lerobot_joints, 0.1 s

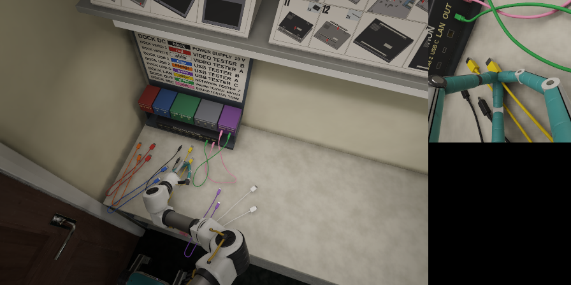R joints 71 25 -121 97 6 -70 -62, 678 -51 17, 79 -6 -61, -61 5 -79, 0, tips 0 -9 199, 4 0 201, -6 0 200. Torso joints 465. Base. Camera 300 -313 1097, 44 15 -88, 34 -94 1
{"j1.pos": 71.0, "j2.pos": 25.3, "j3.pos": -120.6, "j4.pos": 97.3, "j5.pos": 6.1, "j6.pos": -70.0, "j7.pos": -62.2, "grip.pos": 0, "thumb_x.pos": 0.0, "thumb_y.pos": -8.6, "thumb_z.pos": 199.0, "index_x.pos": 4.5, "index_y.pos": 0.4, "index_z.pos": 200.8, "middle_x.pos": -5.5, "middle_y.pos": 0.4, "middle_z.pos": 200.5, "t1.pos": 464.9, "forward.pos": 0.0, "left.pos": 0.0, "turn_left.pos": 0.0}

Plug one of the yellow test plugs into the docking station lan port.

{"j1.pos": 72.3, "j2.pos": 25.7, "j3.pos": -120.4, "j4.pos": 99.1, "j5.pos": 7.1, "j6.pos": -70.9, "j7.pos": -62.7, "grip.pos": 0, "thumb_x.pos": 0.0, "thumb_y.pos": -5.3, "thumb_z.pos": 198.2, "index_x.pos": -4.8, "index_y.pos": -2.9, "index_z.pos": 197.1, "middle_x.pos": 3.8, "middle_y.pos": -1.8, "middle_z.pos": 196.9, "t1.pos": 465.1, "forward.pos": 0.1, "left.pos": -0.1, "turn_left.pos": 0.0}
